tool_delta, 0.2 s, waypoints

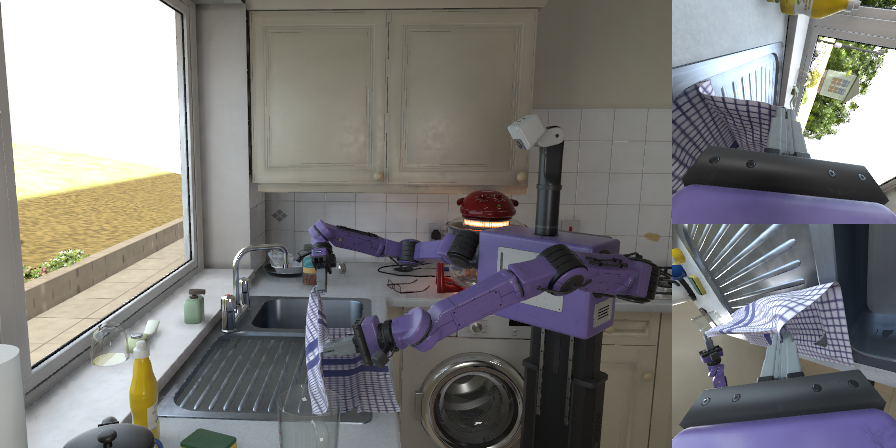R -43 477 1729, 2 74 -67, 20 65 73, 2. L -11 467 1182, -91 31 26, -30 -95 8, 2. Camera 634, 0 15 99, 100 0 0

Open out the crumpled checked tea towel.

R513492494500501500498 L505519512500502500498
